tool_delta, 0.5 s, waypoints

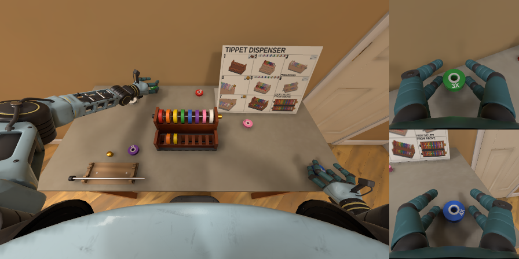R 503 510 140, 17 38 91, 98 0 -18, 58, tips 19 -37 131, 19 37 131, -19 37 131, -19 -37 131. L -237 486 608, 40 38 84, 90 0 -43, 40, tips 19 28 131, 19 -28 131, -19 -29 131, -19 29 131. Base. Head 0 58. Camera 543, 0 85 53, 100 0 0

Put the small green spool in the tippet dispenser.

R500500500500500500501t500500500i500501500r500499500 L553620416502466538501t500500500i500500500m500504499r500496500 B500500500
